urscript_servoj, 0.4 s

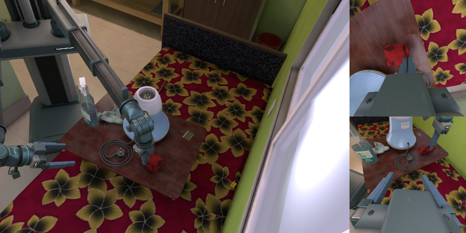R joints -8 217 236 51 -98 -96, 842 123 387, -24 75 -62, 96 30 -1, 80. L joints 15 233 234 -3 -88 16, 894 414 296, 2 6 -100, 53 -85 -4, 2. Torso joints 587. Camera 1436 264 1245, -60 28 -75, 31 94 10
servoj([-0.1343, 0.217, 0.236, 0.8979, -1.7046, -1.6687]) # right
rq_move(0) # right
servoj([0.2692, 0.233, 0.234, -0.0479, -1.5312, 0.2877]) # left
rq_move(249) # left
set_torso([0.587])

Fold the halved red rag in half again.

servoj([-0.1346, 0.217, 0.236, 0.8970, -1.7039, -1.6689]) # right
servoj([0.3033, 0.233, 0.235, -0.1031, -1.5924, 0.2659]) # left
rq_move(255) # left
